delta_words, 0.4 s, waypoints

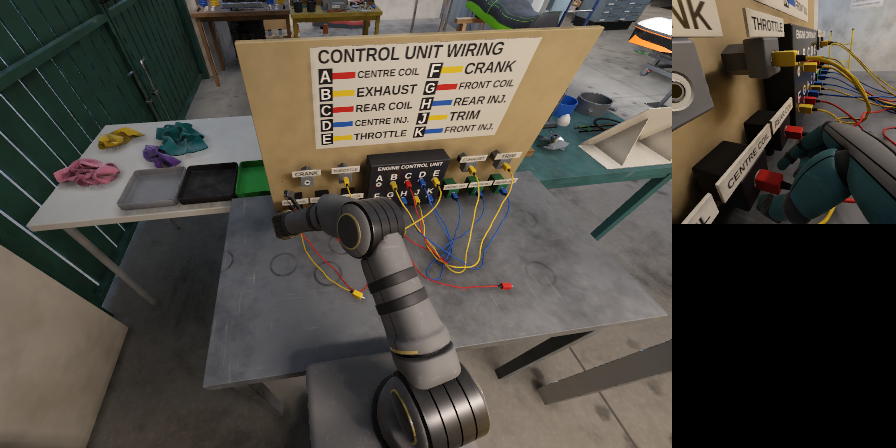R -39 638 613, -9 66 75, 99 0 13, 18, tips 12 18 104, 13 61 105, 5 37 62. Base. Head -8 49. Camera 706, 0 75 66, 100 0 0

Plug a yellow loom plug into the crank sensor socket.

R right 14 up 100 near 103 tipaway 2 cw 12 open 1t500500500i500500500m500500500
